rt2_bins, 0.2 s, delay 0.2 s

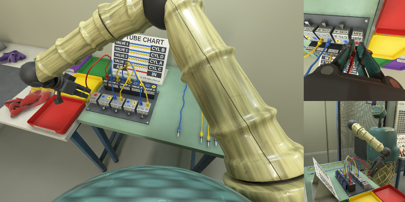R 611 346 955, 47 -26 -85, 48 88 0, 13. Camera 128 2 1454, 65 1 -76, 2 -100 0

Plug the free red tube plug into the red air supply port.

0 134 126 121 128 127 128 255
